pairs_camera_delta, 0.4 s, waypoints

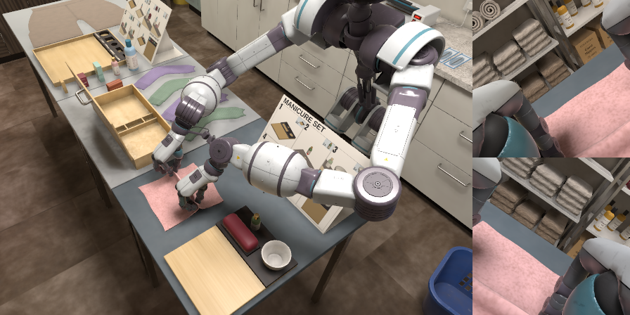R -247 53 1322, -5 68 73, -80 41 -44, 2, tips 21 35 153, 29 56 153, 6 58 153. L -154 156 1228, -6 69 72, 86 -34 39, 2, tips 22 -35 153, 30 -58 153, 6 -58 153. Base. Camera 1064, 3 -68 -73

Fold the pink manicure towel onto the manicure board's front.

R: position x=-2 y=-46 z=-60 rotation rx=+0.1 ry=+0.0 rz=+0.0 grip=-2 thumb thumb_x=+1 thumb_y=+16 thumb_z=-4 index index_x=+0 index_y=-5 index_z=-2 middle middle_x=+1 middle_y=-1 middle_z=-1 | L: position x=-2 y=-47 z=-59 rotation rx=+0.0 ry=+0.1 rz=+0.0 grip=-2 thumb thumb_x=+1 thumb_y=-12 thumb_z=-3 index index_x=-1 index_y=+7 index_z=-3 middle middle_x=+0 middle_y=+2 middle_z=-1
